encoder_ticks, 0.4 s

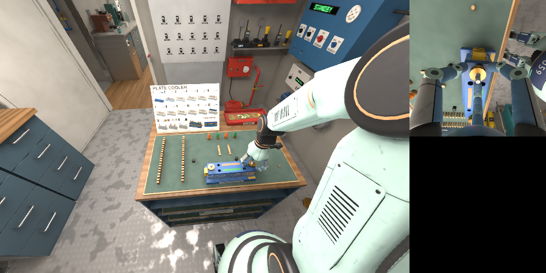R joints 7 13 129 1 34 -163, 361 -48 107, 0 0 -100, -91 41 0, 43, tips 0 -29 146, 26 15 147, -25 15 146. Torso joints 321. Base. Head -5 49. Camera 46 204 680, 66 -5 -75, -8 -100 0
2133,2199,3515,2056,2436,188,43,0,-29,146,26,15,147,-25,15,146,321,0,0,2048,1996,2601

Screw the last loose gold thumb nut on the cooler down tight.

2131,2201,3515,2055,2434,190,33,0,-25,146,21,12,147,-21,12,147,321,0,0,2048,1996,2601
